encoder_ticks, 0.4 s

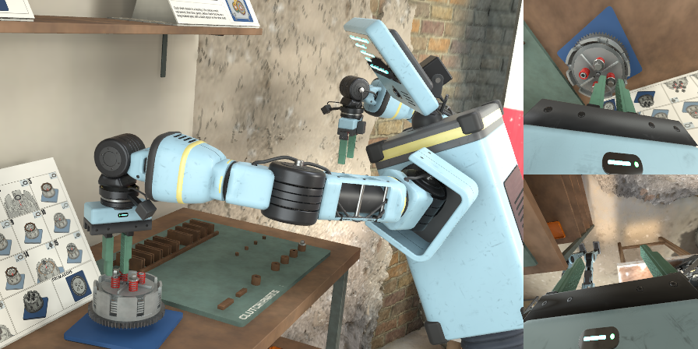R joints 137 70 -89 115 -74 105 -139, 417 -359 191, 0 0 -100, 11 -99 0, 100. L joints 142 70 -114 62 -82 94 138, 494 632 126, 0 0 -100, 54 84 0, 19. Torso joints 408. Base. Camera -226 1566 602, 42 -88 -24, -89 -45 9
3604,2845,1040,3356,1201,3247,463,100,3662,2840,749,2754,1112,3116,3622,19,408,0,0,2048

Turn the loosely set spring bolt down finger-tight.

3604,2845,1040,3355,1200,3246,463,100,3661,2840,749,2755,1111,3115,3623,0,408,0,0,2048
